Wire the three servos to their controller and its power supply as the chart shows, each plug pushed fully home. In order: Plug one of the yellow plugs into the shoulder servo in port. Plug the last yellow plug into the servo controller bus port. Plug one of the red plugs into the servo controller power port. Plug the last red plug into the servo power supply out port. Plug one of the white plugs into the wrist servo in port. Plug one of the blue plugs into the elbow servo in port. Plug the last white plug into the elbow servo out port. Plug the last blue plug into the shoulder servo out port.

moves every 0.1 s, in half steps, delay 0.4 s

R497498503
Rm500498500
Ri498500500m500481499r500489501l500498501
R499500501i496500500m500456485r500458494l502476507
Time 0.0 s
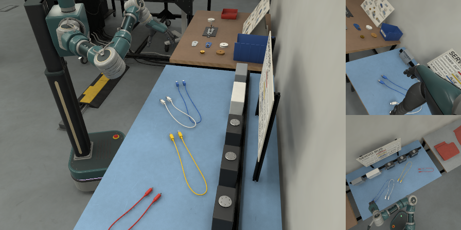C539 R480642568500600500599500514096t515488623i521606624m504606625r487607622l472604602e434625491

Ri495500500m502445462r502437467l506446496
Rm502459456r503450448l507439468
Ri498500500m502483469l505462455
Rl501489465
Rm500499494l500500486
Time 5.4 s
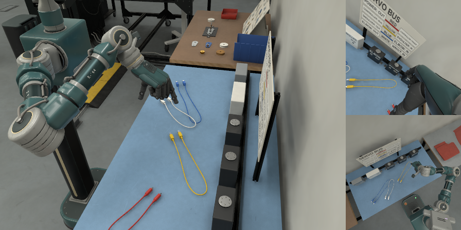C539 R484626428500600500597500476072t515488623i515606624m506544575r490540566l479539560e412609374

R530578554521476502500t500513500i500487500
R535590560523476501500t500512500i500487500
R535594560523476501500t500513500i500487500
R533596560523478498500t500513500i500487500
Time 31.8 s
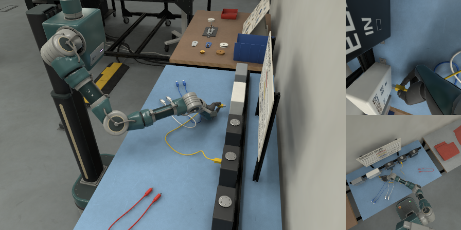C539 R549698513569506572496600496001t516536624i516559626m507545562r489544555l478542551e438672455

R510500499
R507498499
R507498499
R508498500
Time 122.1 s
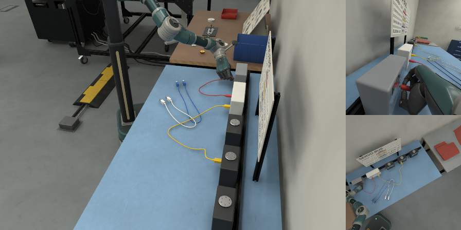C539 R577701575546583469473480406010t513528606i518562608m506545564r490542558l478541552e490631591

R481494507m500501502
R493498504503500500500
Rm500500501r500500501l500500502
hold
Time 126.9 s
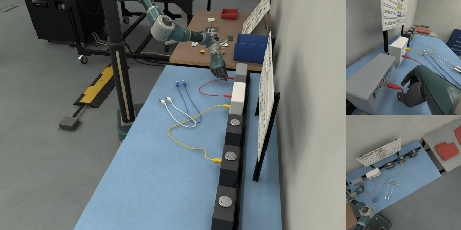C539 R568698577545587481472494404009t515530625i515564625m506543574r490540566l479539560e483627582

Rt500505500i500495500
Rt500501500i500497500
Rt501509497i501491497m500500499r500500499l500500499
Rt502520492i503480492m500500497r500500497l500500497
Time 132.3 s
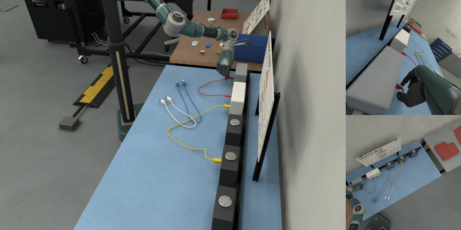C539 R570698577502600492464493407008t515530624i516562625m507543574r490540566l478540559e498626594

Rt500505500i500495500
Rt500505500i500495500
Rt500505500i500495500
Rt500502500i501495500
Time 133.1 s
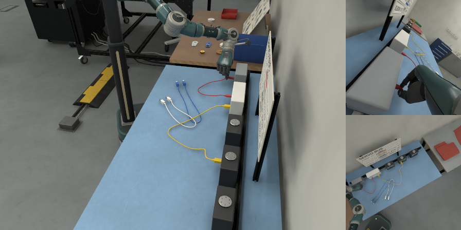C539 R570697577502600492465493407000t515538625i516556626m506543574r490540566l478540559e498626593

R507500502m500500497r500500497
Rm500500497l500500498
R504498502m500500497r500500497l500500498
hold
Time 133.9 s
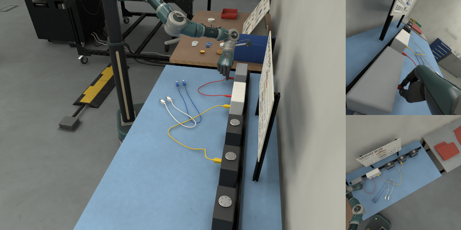C539 R570698577502600492464493407000t512541624i516555626m507543568r491540560l479540555e499626595

R514494509r500501499l500501499
R517492509t510531481i508466477l500501499
Rm500501499r500501499
Rr500501499
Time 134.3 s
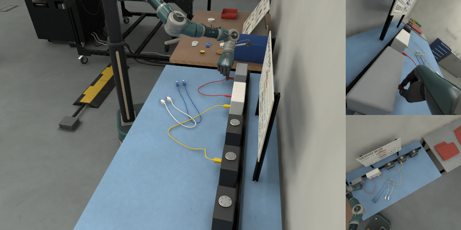C539 R571698577502600492464493407000t510548621i517549624m507543564r490541558l479541552e500627596

hold
Rr499501499
hold
R515498507503498500500
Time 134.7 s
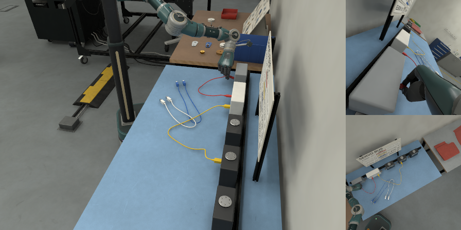C539 R571698577501600491463492407000t508549621i517550624m507545563r490542556l478542551e501627597

R515502507504498504500r500501500
R515506507506496506500
R515508507504496507500
R515510507504496507500
R517512509504496507500
R517508509504498504500
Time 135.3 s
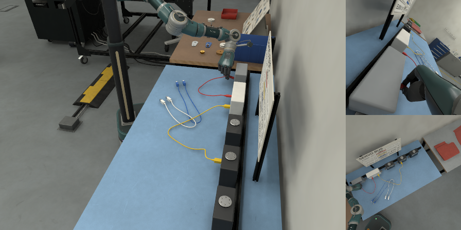C539 R571699577499600492463492407000t508549620i517549624m507545563r490543556l478542551e502626598

hold
hold
hold
R515498510
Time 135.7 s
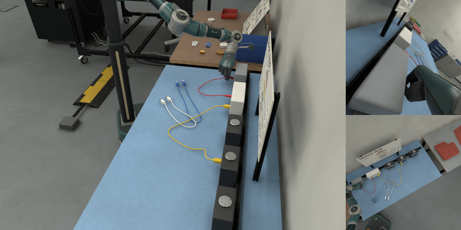C539 R571701577493600495464492407000t507550620i517548623m507545563r490543556l478542551e505626602

R518500510
R520500512
R522498512
hold
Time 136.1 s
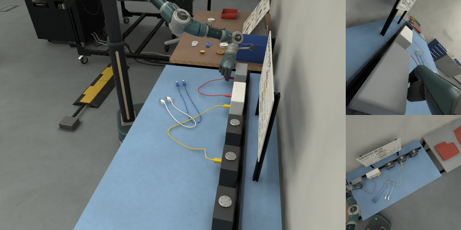C539 R571701577492600495463493407000t507550620i517548623m507545563r490543556l478542551e506627602

R518494510
hold
R518494510
hold
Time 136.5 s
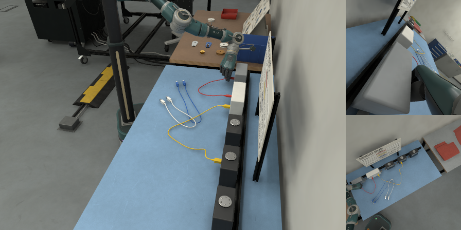C539 R572702577492600495463493407000t507550620i517548623m507545563r490543556l478542551e507626604

hold
R510494507t511525486i506471482m500499501r500500501
R504494504t509507497i502489494m500499504r500499502l500499501
R497494503t507484503i499512501m500499508r500499505l500499504
R493494501500496500500t506476504i498520502m500499509r500498505l501498505
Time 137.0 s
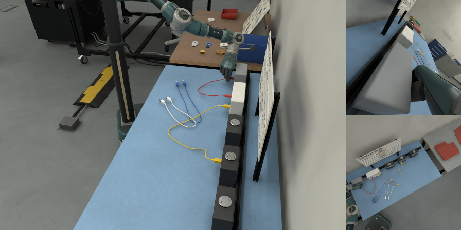C539 R572702577492600495463493407000t507550620i517548623m507545563r490543556l478542551e507626605

R492494500t507474504i497522502r500499504
R492496500t504485502i498514501m500499503
Rt502496500i500504500m500500502r500500502l500500502
Ri500499500r500500502
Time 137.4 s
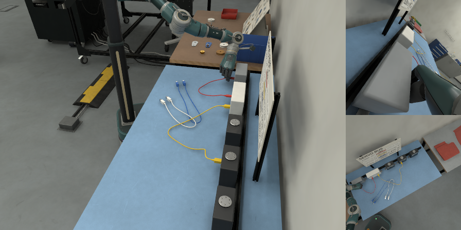C539 R572702578493600495464493407000t508545621i517552623m507544569r490542559l478541554e506627602

Rt500501500r500500502l500500502
Rr500500502l500500502
R496498501
Rr500499501
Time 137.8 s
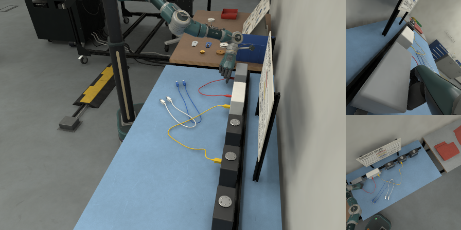C539 R571702577493600495465493407017t515525624i515570625m507543574r490541563l478540557e504627601

Rr500499501
Rl501499500
hold
hold
hold
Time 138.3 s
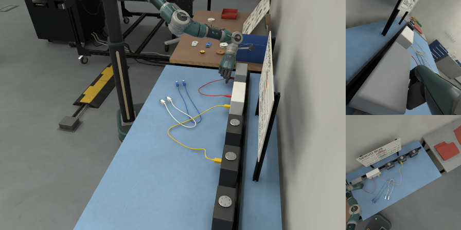C539 R571702577493600495465493407016t515525624i515569625m507544574r490540566l479539559e504627601

Rt500507499i501494499m500500499r500500499
Rt500501500i500499500m499500500r500501500
Rt500505499i500496499r500501500
Rt501512497i501489497m500500497r500500498l500501498
Rt500501500i500499500m500500501r500499500l500501500
Rt500504499i500496499m500500499r500500499l500500499
Rt499492502i499507502m500500502r500500501l500500501
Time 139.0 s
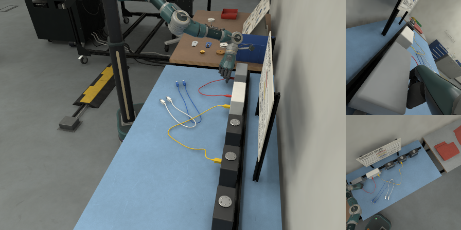C539 R571702577493600495465493407012t515528624i515566625m506543574r490540566l479539559e504627600

Rr500500501
hold
R496488501
R493472501
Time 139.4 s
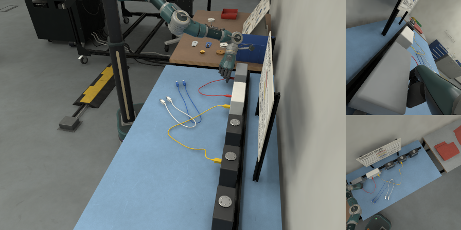C539 R571702577493600495465493407005t515533623i516562624m506543573r490540565l479539558e504627601

R491458503
R489456503
R484454504
R480450508e485480467
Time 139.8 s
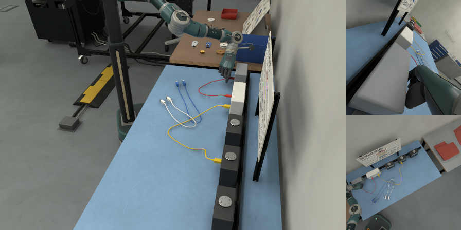C539 R571699577493600495465493407013t515527624i515566625m506543574r490540566l479539559e503626599

R474438508
R467426509
R466426510
R473438509
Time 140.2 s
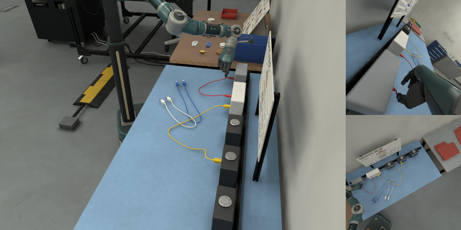C539 R568690577493600495465493407013t515527624i515566625m506543574r490540566l479539559e499623592

R481460507
R490482504
hold
hold
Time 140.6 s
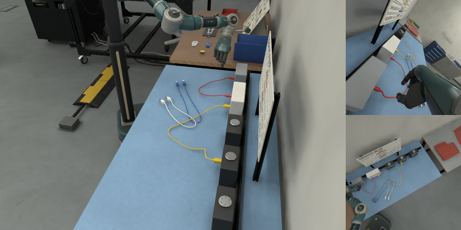C539 R562676579493600495465493407013t515527624i515566625m506543574r490540566l479539559e495619585

hold
hold
R500498503
hold
hold
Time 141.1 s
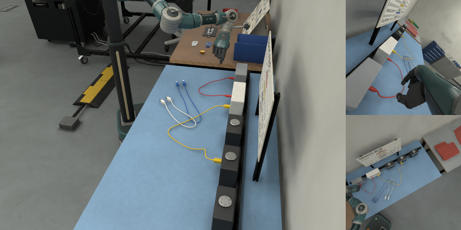C539 R561673579493600495465493407013t515527624i515566625m506543574r490540566l479539559e494617583

hold
B499499500
B497496500
B494491500
B492487500
B489482500
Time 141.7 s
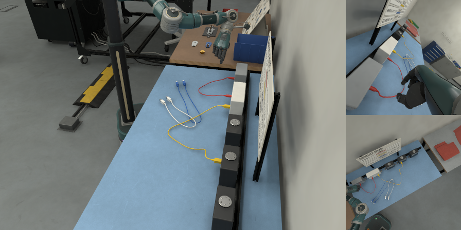C539 R561673579493600495465493407013t515527624i515566625m506543574r490540566l479539559e494617583

B486478500
B483474500
B480471499
B478467499
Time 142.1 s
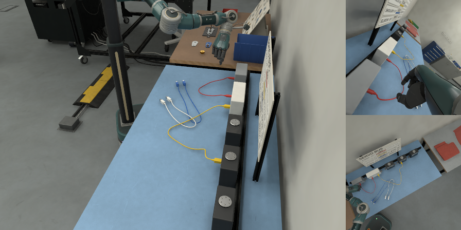C539 R559673575493600495465493407013t515527624i515566625m506543574r490540566l479539559e491617577

B476464500
B474461500
B472459500
B471456499
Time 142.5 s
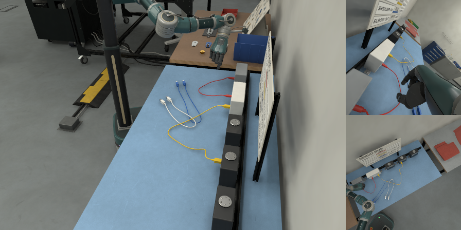C539 R554673562493600495465493407013t515527624i515566625m506543574r490540566l479539559e486617563

B470454499
B469453500
B468452500
B467451500
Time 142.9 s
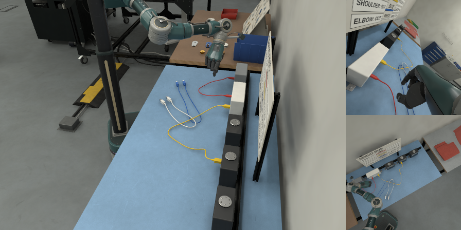C539 R546673543493600495465493407013t515527624i515566625m506543574r490540566l479539559e477617544

B467450499
B467450499
B468451499
B468452500
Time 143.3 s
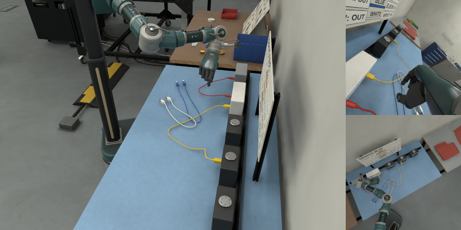C539 R537673520493600495465493407013t515527624i515566625m506543574r490540566l479539559e468617521

B469453500
B470455500
B471457500
B473459500
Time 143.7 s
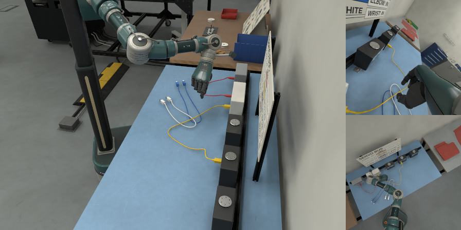C539 R527673496493600495464493407013t515527624i515566625m506543574r490540566l479539559e458617497

B475462500
B477465499
B479468499
B481472500
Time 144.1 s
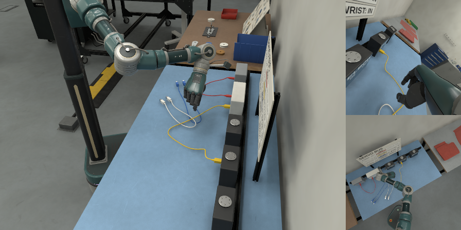C539 R518673475493600495464493407013t515527624i515566625m506543574r490540566l479539559e449617476

B484476500
B487480500
B490484500
B492488500
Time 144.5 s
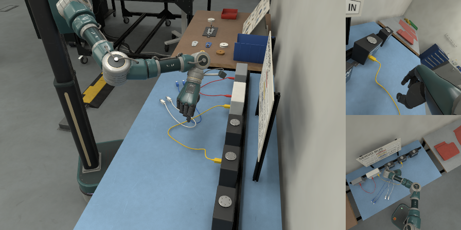C539 R511673458493600495464493407013t515527624i515566625m506543574r490540566l479539559e443617461

B495493500
hold
hold
hold
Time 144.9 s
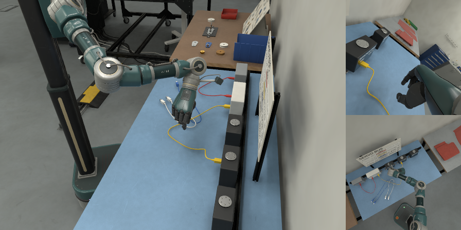C539 R507673449493600495464493407013t515527624i515566625m506543574r490540566l479539559e440617453

hold
hold
R494492511511490503500
R491484525524476508500
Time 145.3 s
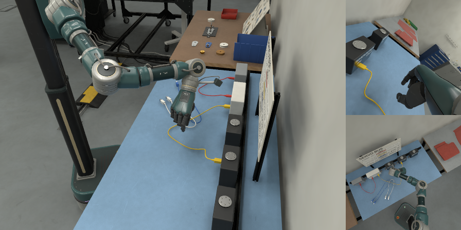C539 R507673448493600495464493407013t515527624i515566625m506543574r490540566l479539559e439617452

R489486541537464509500
R487494553544456511500
R484500562545450510500
R483504566545446507500
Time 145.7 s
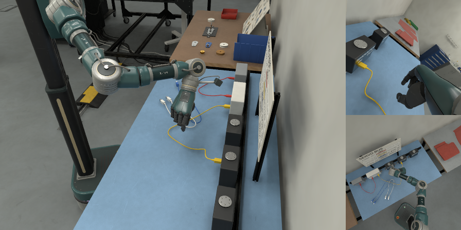C539 R506672450491600501469498405013t515527624i515566625m506543574r490540566l479539559e438616450

R483506572544446502500
R481508573542444498500
R481510576541442494500
R481512576540442492500
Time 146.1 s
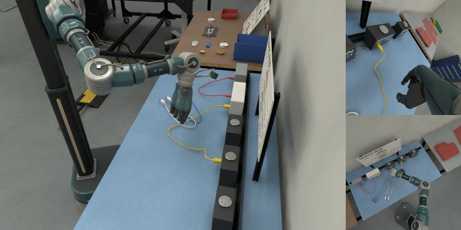C539 R503671462479594526501527404013t515527624i515566625m506543574r490540566l479539559e433614446

R481514576537442490500
R481516579534442484500e480500491
R480518580533444480500
R480520580533444477500
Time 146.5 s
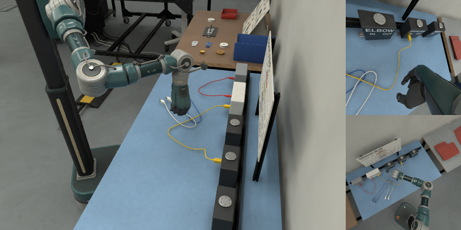C539 R499673476467585540535551421013t515527624i515566625m506543574r490540566l479539559e429614444

R480522580532444472500
R478524579528444468500
R478524576526446464500
R478526576526448461500
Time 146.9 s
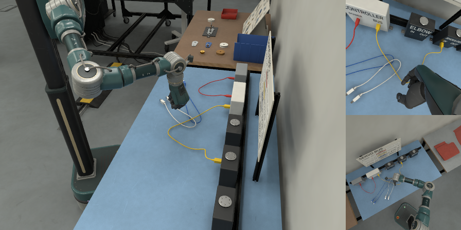C539 R494677495455578545570561464013t515527624i515566625m506543574r490540566l479539559e424615442

R478530573524450458500
R477534572521452455500
R479540565521454452500
R480544555518458452500
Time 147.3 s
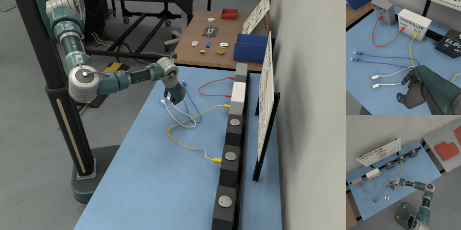C539 R490682511456579542589545509013t515527624i515566625m506543574r490540566l479539559e420620443

R485544536514470462500
R491538522509482475500
R494522511505492487500
hold
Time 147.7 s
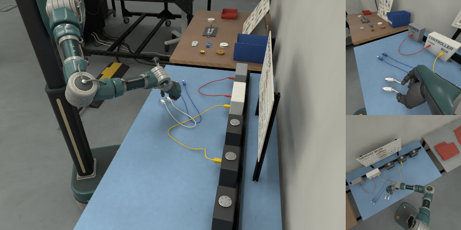C539 R486690526468585542588510546013t515527624i515566625m506543574r490540566l479539559e415629447

hold
hold
R491510517
R484520529
